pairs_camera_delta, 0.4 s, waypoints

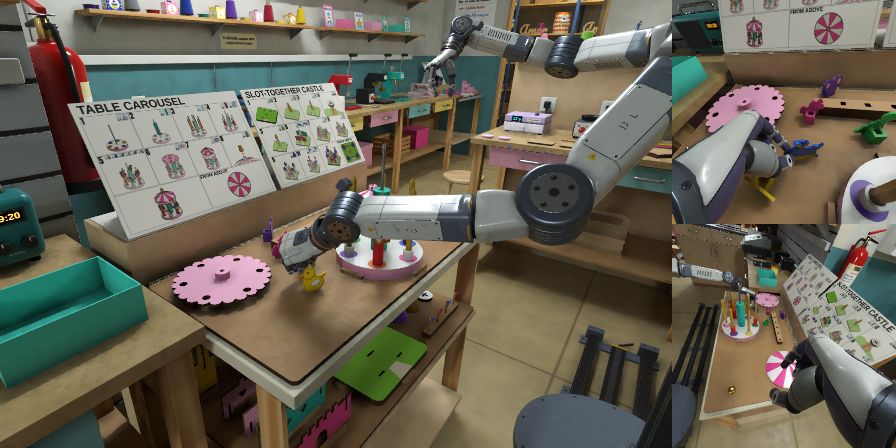R 328 -403 1231, 12 99 3, -93 13 -34, 21, tips 15 22 124, 15 72 125, 6 43 74, -10 41 66, -21 39 59. L -68 86 886, 7 60 80, 99 8 -15, 0, tips 15 -38 125, 16 -57 125, 6 -43 74, -10 -40 66, -21 -39 59. Base. Camera 471, 0 -92 -39

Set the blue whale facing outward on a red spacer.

R: grip=-1 thumb thumb_x=+0 thumb_y=+0 thumb_z=+0 index index_x=+0 index_y=+0 index_z=+0 middle middle_x=+0 middle_y=+0 middle_z=+0 ring ring_x=+0 ring_y=+0 ring_z=+0 little little_x=+0 little_y=+0 little_z=+0 | L: position x=+2 y=-11 z=-5 grip=+1 thumb thumb_x=+0 thumb_y=-9 thumb_z=-2 index index_x=+1 index_y=+7 index_z=-2 middle middle_x=+0 middle_y=+0 middle_z=-2 ring ring_x=+0 ring_y=+0 ring_z=-1 little little_x=+0 little_y=-1 little_z=-1 | base forward=+0 left=+0 turn_left=+0.0
